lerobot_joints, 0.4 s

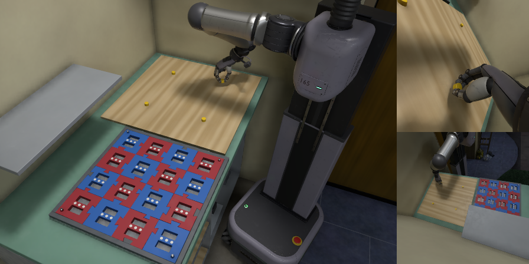R joints 98 73 -60 123 -51 90 26, -41 -426 869, 0 0 -100, 61 -79 0, 9, tips 13 28 104, 21 50 105, 6 49 105, -8 36 46. Torso joints 837. Base. Camera 926 250 1655, -55 -47 -69, -65 76 0
{"j1.pos": 98.1, "j2.pos": 73.0, "j3.pos": -59.7, "j4.pos": 123.4, "j5.pos": -51.4, "j6.pos": 89.8, "j7.pos": 25.5, "grip.pos": 11, "thumb_x.pos": 13.5, "thumb_y.pos": 27.9, "thumb_z.pos": 104.3, "index_x.pos": 20.8, "index_y.pos": 49.8, "index_z.pos": 104.9, "middle_x.pos": 5.8, "middle_y.pos": 49.4, "middle_z.pos": 105.4, "ring_x.pos": -8.5, "ring_y.pos": 36.0, "ring_z.pos": 46.5, "t1.pos": 836.8, "forward.pos": 0.0, "left.pos": 0.0, "turn_left.pos": 0.0}

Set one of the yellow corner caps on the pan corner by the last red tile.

{"j1.pos": 127.7, "j2.pos": 61.2, "j3.pos": -75.3, "j4.pos": 126.0, "j5.pos": -48.6, "j6.pos": 71.2, "j7.pos": 28.1, "grip.pos": 0, "thumb_x.pos": 14.2, "thumb_y.pos": 47.9, "thumb_z.pos": 96.3, "index_x.pos": 18.3, "index_y.pos": 40.8, "index_z.pos": 101.5, "middle_x.pos": 4.5, "middle_y.pos": 38.9, "middle_z.pos": 100.5, "ring_x.pos": -8.5, "ring_y.pos": 36.0, "ring_z.pos": 46.4, "t1.pos": 834.8, "forward.pos": 0.2, "left.pos": 0.0, "turn_left.pos": 0.0}
